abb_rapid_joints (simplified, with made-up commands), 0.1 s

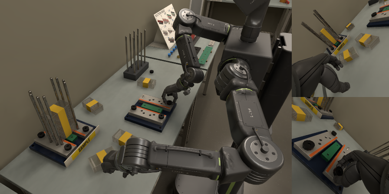R joints 109 -15 -115 118 64 -80 138, 320 119 55, -1 0 -100, 100 3 -1, 20, tips 12 22 104, 20 55 105, 5 54 106, -8 36 47, -18 35 42. L joints 109 115 -106 96 102 -60 -34, 338 586 102, 0 0 -100, -98 20 0, 43, tips 13 -11 104, 20 -67 105, 5 -67 105, -8 -34 55, -18 -32 50. Torso joints 715. Base. Camera 103 882 691, 33 -72 -61, -91 -42 1
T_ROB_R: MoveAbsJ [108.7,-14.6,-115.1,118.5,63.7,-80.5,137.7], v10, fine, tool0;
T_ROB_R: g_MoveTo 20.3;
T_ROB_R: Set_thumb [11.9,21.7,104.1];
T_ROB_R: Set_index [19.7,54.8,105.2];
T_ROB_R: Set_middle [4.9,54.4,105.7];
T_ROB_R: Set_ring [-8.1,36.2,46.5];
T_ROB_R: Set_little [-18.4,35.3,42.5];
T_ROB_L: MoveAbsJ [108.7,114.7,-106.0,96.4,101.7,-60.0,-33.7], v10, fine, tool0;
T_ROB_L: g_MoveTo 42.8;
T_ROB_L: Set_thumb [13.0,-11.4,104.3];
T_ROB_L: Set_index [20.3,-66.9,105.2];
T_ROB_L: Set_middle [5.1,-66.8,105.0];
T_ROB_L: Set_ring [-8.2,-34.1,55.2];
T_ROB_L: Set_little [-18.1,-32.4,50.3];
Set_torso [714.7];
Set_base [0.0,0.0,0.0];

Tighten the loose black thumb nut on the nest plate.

T_ROB_R: MoveAbsJ [108.7,-14.7,-115.1,118.3,64.0,-80.5,137.4], v10, fine, tool0;
T_ROB_R: g_MoveTo 17.1;
T_ROB_R: Set_thumb [11.7,22.1,104.2];
T_ROB_R: Set_index [19.7,54.9,105.2];
T_ROB_R: Set_ring [-8.2,36.3,46.3];
T_ROB_R: Set_little [-18.2,35.3,42.5];
T_ROB_L: MoveAbsJ [108.7,114.7,-106.1,96.4,101.8,-60.0,-33.7], v10, fine, tool0;
T_ROB_L: g_MoveTo 42.7;
T_ROB_L: Set_thumb [12.8,-11.5,104.3];
T_ROB_L: Set_index [20.3,-66.7,105.1];
T_ROB_L: Set_middle [4.6,-66.6,105.0];
T_ROB_L: Set_ring [-8.3,-33.5,54.5];
T_ROB_L: Set_little [-18.0,-32.4,50.4];
Set_base [0.1,0.0,0.0];
